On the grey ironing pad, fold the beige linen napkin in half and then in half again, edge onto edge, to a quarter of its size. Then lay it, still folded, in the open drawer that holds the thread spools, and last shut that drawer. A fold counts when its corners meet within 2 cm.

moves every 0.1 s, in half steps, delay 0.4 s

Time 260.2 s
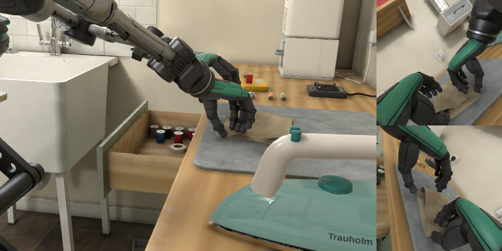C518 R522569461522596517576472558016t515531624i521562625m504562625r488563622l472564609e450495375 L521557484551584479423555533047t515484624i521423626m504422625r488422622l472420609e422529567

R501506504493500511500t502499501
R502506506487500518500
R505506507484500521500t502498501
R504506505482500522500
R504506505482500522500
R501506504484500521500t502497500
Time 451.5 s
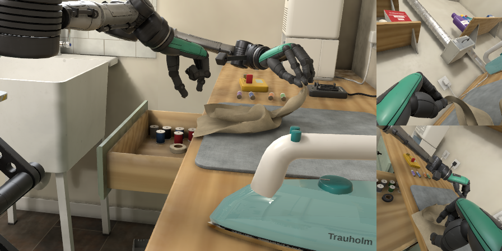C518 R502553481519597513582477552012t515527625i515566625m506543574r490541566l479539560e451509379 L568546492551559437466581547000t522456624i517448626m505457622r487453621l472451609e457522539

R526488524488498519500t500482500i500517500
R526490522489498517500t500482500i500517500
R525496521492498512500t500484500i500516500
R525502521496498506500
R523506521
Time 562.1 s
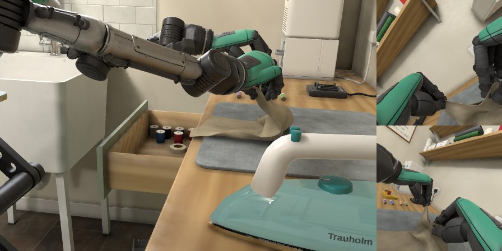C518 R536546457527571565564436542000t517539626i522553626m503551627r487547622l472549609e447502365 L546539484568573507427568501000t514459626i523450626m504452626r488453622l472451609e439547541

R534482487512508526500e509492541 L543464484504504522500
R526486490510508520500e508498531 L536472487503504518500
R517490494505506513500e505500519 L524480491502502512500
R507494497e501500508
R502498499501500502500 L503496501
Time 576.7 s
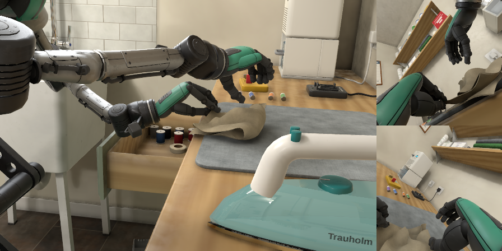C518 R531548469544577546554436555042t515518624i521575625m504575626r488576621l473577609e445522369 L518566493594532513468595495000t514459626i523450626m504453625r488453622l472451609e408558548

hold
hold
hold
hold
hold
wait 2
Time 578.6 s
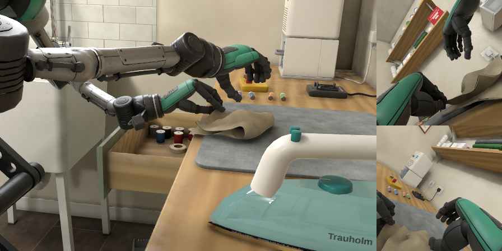C518 R530547468544577546554436555042t515518624i521575625m504575626r488576621l473577609e444521366 L521566494592539510461592496000t514459626i523450626m504453625r488453622l472451609e409557550

L507506502500504506500
L503500501
hold
hold
hold
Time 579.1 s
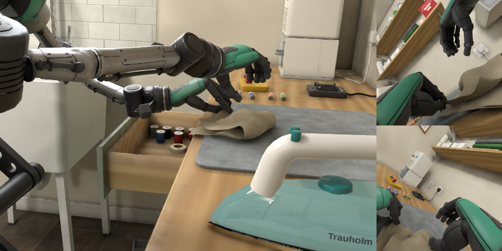C518 R530548468544577546554436555042t515518624i521575625m504575626r488576621l473577609e444521366 L526566495586550503450586498000t514459626i523450626m504453626r488453622l472451609e411554553

hold
L500502500
L500504500
L500506500
L499506498
L499506498
L500506500
hold
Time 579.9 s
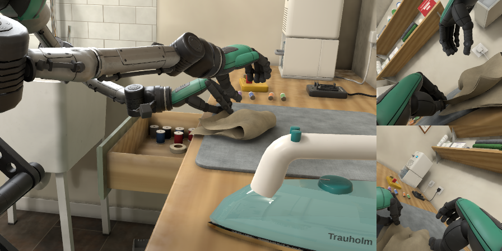C518 R530548468544577546554436555042t515518624i521575625m504575626r488576621l473577609e444521366 L526567495586551503449586499000t514459626i523450626m504453626r488453622l472451609e411553553

L498506501
hold
hold
hold
L496506500
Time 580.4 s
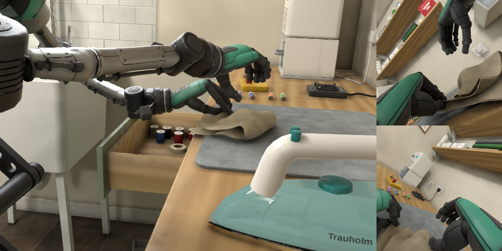C518 R530547468544577546554436555042t515518624i521575625m504575626r488576621l473577609e444521366 L526568495586551503449586499000t514459626i523450626m504452626r488453622l472451609e411554553

L494506500
L489506500
L487504500
L490504502
R500498500
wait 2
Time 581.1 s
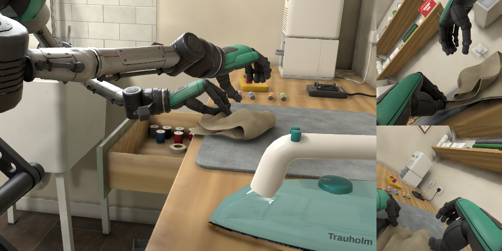C518 R530548468544577546554436555042t515518624i521575625m504575626r488576621l473577609e444521366 L525568495586551503449586499000t514459626i523450626m504452626r488453622l472451609e410554553

R500500500
Lt503476490i496513494
L500502500t502484494i497507497m501501498r499496500l499496501
L501498502t502501498i500495500m500490500r499487500l499490501
L503494501500498500500t502513499i502488500m500489498r500484500l500484500
L504492500t502515499i501484500m500486499r501489500l500488500
L504492499t501515500i500489499r500492500l501494499
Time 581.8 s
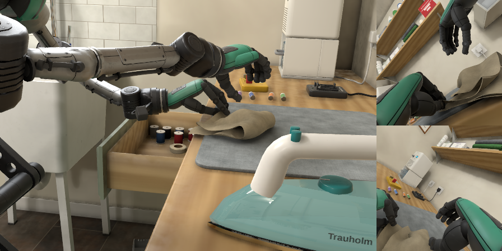C518 R530547468544577546554436555042t515518624i521575625m504575626r488576621l473577609e444521366 L524568495586551503449586499000t513458625i519448626m504451626r488453622l472451609e410553553

L504494499t501513501i500497499r500496500l501495499
L502496499t501511501
L502498499t501510501
L496500501t501509501
L488500502t500509502
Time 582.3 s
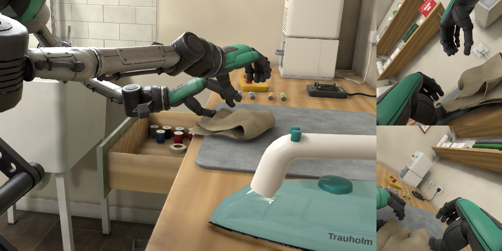C518 R530547468544577546554436555042t515518624i521575625m504575626r488576621l473577609e444521366 L525567495586551504449586499019t515468623i521433625m504435625r487435622l472435609e410553553

L480502503
L477502502t500507502
L475502501t500507502
L474500499
L475494497t499506502
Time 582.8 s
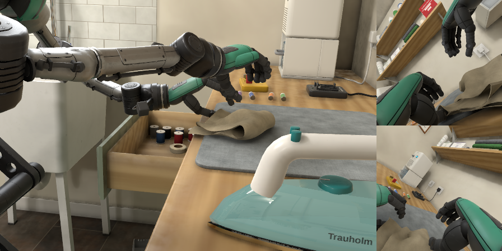C518 R530547468544577546554436555042t515518624i521575625m504575626r488576621l473577609e444521366 L524565495586551503449586498024t516473623i521434625m504434625r488434622l473431609e410553554

L479490495
L486492497t499503501
Lt499499500
Lt500495499
Lt500494498
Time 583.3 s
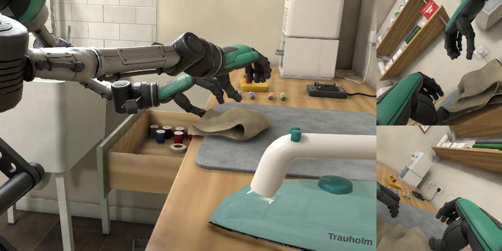C518 R530547468544577546554436555042t515518624i521575625m504575626r488576621l473577609e444521366 L518565495586551503449586499028t515477625i521434625m504434625r488434622l473431609e407552556

Lt500495499
hold
Lt500499500
L498496501t500503500i500497500m500497500r500496500l500497500
L490488502t500509500i500491500m500491500r500491500l500491500
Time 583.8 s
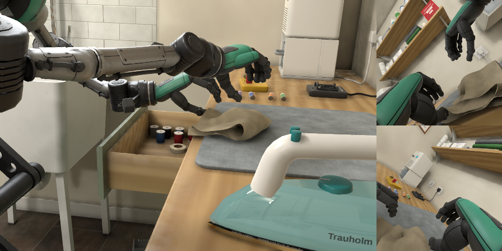C518 R530547468544577546554436555042t515518624i521575625m504575626r488576621l473577609e444521366 L517564495586551503449586499025t515474625i521434625m504434625r488434622l473431609e406551557

L480476503501502502500t500514500i500486500m500486500r500488500l500486500e498476522
L482458504500510511500t500517500i500484500m500484500r500487500l500484500
L494448502501518519500t500517500i500484500m500484500r500485500l500488500
L514452497503522525500m500490500r500488500
L531462491504524526500l500498500
L549476484505524526500l500497499
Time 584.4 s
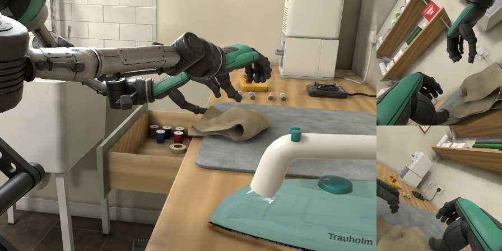C518 R530547468544577546554436555042t515518624i521575625m504575626r488576621l473577609e444521366 L515562495586551503449586499041t515481625i521425625m504425625r488425622l473422609e405549559

L565488480507524525500
L573496479507526525500
L575496478505526526500
L575498478505524526500
L573500477507524525500
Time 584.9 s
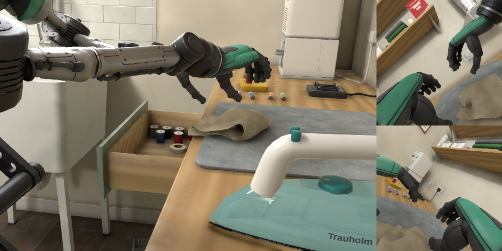C518 R530547468544577546554436555042t515518624i521575625m504575626r488576621l473577609e444521366 L518552494574566491434575510073t515497625i521409625m504410625r487410622l473410609e413534567

L559516480504516518500
L543532484503508507500
L527542488
L520534490
L509522495
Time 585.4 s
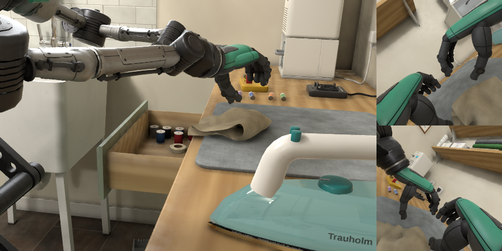C518 R530547468544577546554436555042t515518624i521575625m504575626r488576621l473577609e444521366 L538552488551584482422554531073t515498625i521409625m504410625r487409622l473407608e431528562

hold
L500500500
hold
L500500500
L500508500
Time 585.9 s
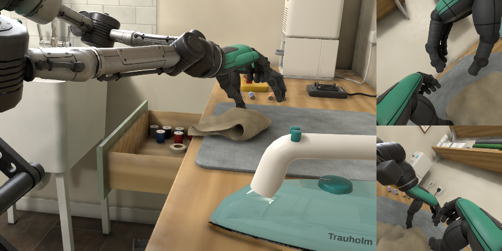C518 R530547468544577546554436555042t515518624i521575625m504575626r488576621l473577609e444521366 L545560486548586481421551535073t515498625i521409625m504410625r487409622l473407608e437531557

L501514502
hold
hold
hold
L498500501
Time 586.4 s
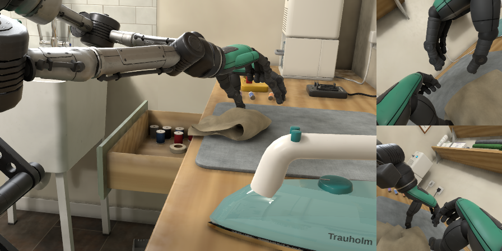C518 R530547468544577546554436555042t515518624i521575626m504575626r488576621l473577609e444521366 L545561486548586481421551535073t515498625i521409625m504410625r487409622l473407608e437532557

L500502500
L500502500
L500502500
L498502501
L500502500
L504502499
L511502494
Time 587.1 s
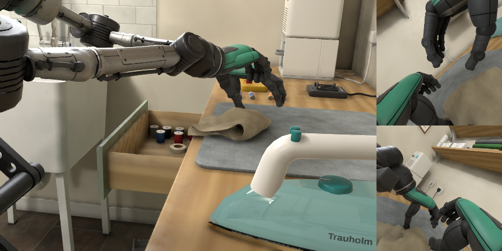C518 R530547468544577546554436555042t515518624i521575626m504575626r488576621l473577609e444521366 L545562486548586481421551535073t515498625i521409625m504410625r487409622l473407608e437532556

L515502490
L519502489
L519504489
L519504489t501499500
L519504489
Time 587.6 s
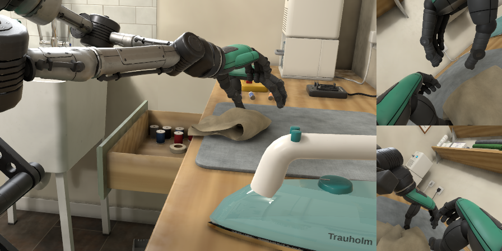C518 R530547468544577546554436555042t515518624i521575625m504575626r488576621l473577609e444521366 L546563486548586481421551535073t515498625i521409625m504410625r487409622l473407608e437533555

L520502490
L514502492
L509502495
hold
hold
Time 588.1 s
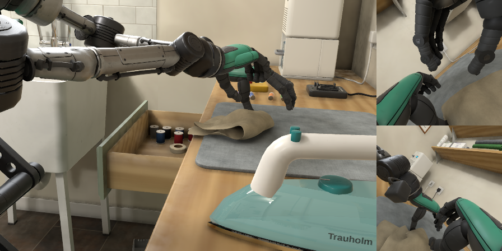C518 R530547468544577546554436555042t515518624i521575625m504575626r488576621l473577609e444521366 L551563483548586481421551535073t514497624i521409625m504410625r487409622l473407608e441533551

L500502500
Le495510498
Le489526489
L500500500e486540480
L501500502e485546476
Le483548472
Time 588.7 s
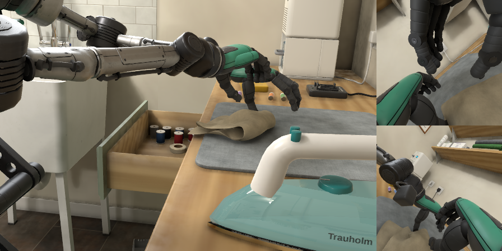C518 R530547468544577546554436555042t515518624i521575625m504575626r488576621l473577609e444521366 L553563482548586481421551535073t515497624i521409625m504410625r487409622l473407608e443534550

L501500502t501499499e484548468
L501500504499498498500t500498499i500503500m500502500r500501500l500502501e482546464
L499488509499500498500t500494500i500508500m500507500r500507500l500507501e487528482
L497472514499504496500t499489500i500513500m500512500r500512500l500512501
L488460519497514493500t499486500i500513500m500512500r500512500l500512500
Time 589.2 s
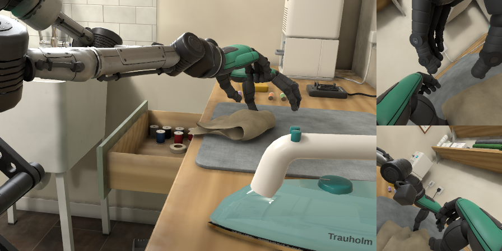C518 R530548468544577546554437555042t515518624i521575625m504575626r488576621l473577609e444521366 L553563482547586481421551535073t515497625i521409625m504410625r487409622l473407608e440543545

L480460520493524488500t500488500i500512500m500512500r500512500l500511500
L474470522491532488500t500491500i500505500m500505500r500505500l500505500
L473484525492534490500t500498500i500504500m500505500r500505500l500505500e484456553
L476496528492532490500t500498500m500503500r500503500e482486526
L478506526491532493500t500501500i500501500m500501500r500503500
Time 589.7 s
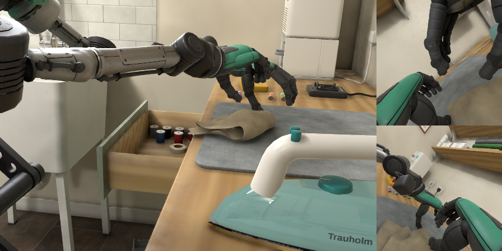C518 R530547468544577546554436555042t515518624i521575625m504575626r488576621l473577609e444521366 L552559484549585478424553538049t515486624i521422625m504421625r487420622l473420609e437546544

L479510523491534493500t500494499i500503499m500501499
L476510522491536493500t500498500i500501500m500501500
L476510522490536491500t500495500i500502500
L478510521491536493500t500502501i500499501m500500501
L479518519493530494500t500501500
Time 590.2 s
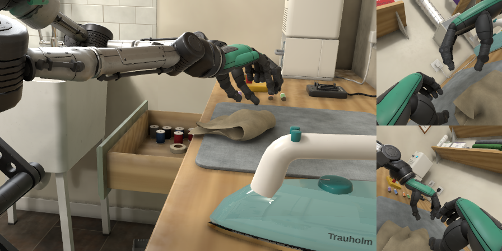C518 R530547468544577546554436555042t515518624i521575625m504575626r488576621l473577609e444521366 L545555489547578459443562553034t515478624i521429625m504429625r488429622l473428609e432540554

L482526515496524495500t500502500i500499500
L487534511497514497500m500501500
L492534507
L497524503
L498508501
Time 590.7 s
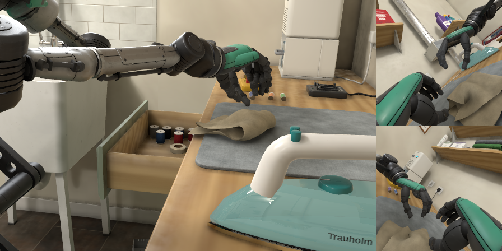C518 R530547468544577546554436555042t515518624i521575626m504575626r488576621l473577609e444521366 L539558494537571440465570562031t515476624i521430626m504429626r488429622l473428609e433546548

hold
hold
L501492497503500501500t500502500i500498500m500498500r500498500l500498500
L502486495505500502500t500508500i500492500m500492500r500492500l500492500
L505478490508500504500t500513500i500487500m500487500r500487500l500490500
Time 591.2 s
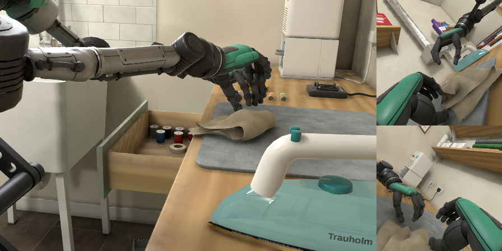C518 R530547468544577546554436555042t515518624i521575625m504575626r488576621l473577609e444521366 L537564495534570437470572563031t515477624i521430625m504430625r488429622l473428609e433548545

L504476483510500505500t500516500i500484500m500484500r500486500l500487500
L510480475511500507500t500513500i500487500m500487500r500487500l500489499e516476509
L511484468513500506500t500508500
L514488469513500506500
L511490468513500506500
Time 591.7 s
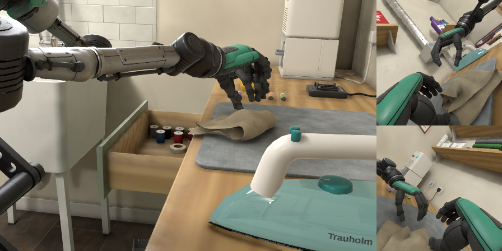C518 R530547468544577546554436555042t515518624i521575625m504575626r488576621l473577609e444521366 L537561494532573440469569566052t515486624i521419625m504420626r487419622l473418609e434547546

L510492470511500507500
L510494475510500505500
L507500480508500504500
L505506485505500502500
L504510492
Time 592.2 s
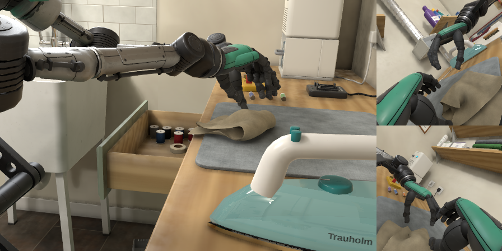C518 R530547468544577546554436555042t515518624i521575625m504575626r488576621l473577609e444521366 L540558487528581449465559573073t515497624i521409625m504410626r487409622l473409608e439542547

L501510497
L499506498
hold
hold
hold
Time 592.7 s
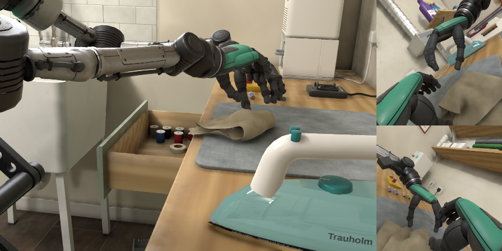C518 R530547468544577546554436555042t515518624i521575625m504575626r488576621l473577609e444521366 L542560483526584453463554576073t515497624i521409625m504410626r487409622l473409608e443540544

L500506500
L500510500
L498508501
hold
L500500500
L500500500
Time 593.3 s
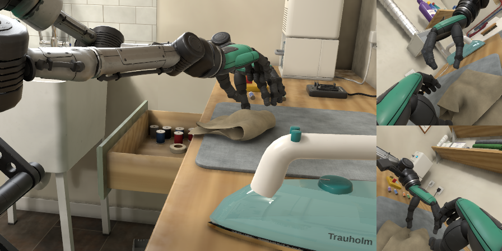C518 R530547468544577546554436555042t515518624i521575626m504575626r488576621l473577609e444521366 L542561483526584453463554576073t515497624i521409625m504410626r487409622l473409608e443540544

hold
hold
L500500500
L500502500
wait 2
L498502501
L496502506
L493502509
